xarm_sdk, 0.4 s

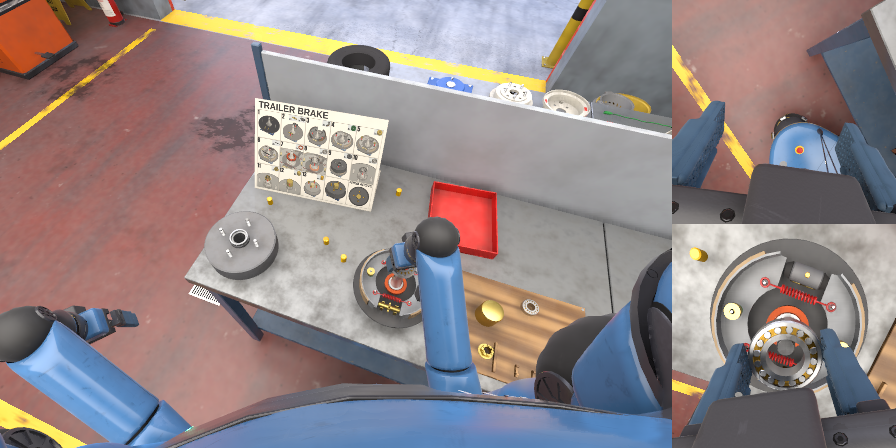R 400 -230 183, 25 0 -97, 0 -100 0, 59. L 346 431 198, 26 10 -96, 34 -94 0, 94. Base. Camera 99 -12 879, 53 -9 -84, -17 -99 0
right.set_servo_cartesian([400.2, -229.9, 183.2, -179.9, -14.6, 0.1])
right.set_gripper_position(537)
left.set_servo_cartesian([345.7, 430.9, 197.7, -179.9, -16.0, 20.0])
left.set_gripper_position(850)
base.move(0.0, 0.0, 0.0)

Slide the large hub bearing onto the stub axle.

right.set_servo_cartesian([401.0, -229.9, 168.9, -180.0, -14.7, 0.1])
right.set_gripper_position(399)
left.set_servo_cartesian([345.4, 431.0, 197.7, -179.9, -16.0, 20.0])
base.move(0.1, -0.1, 0.0)
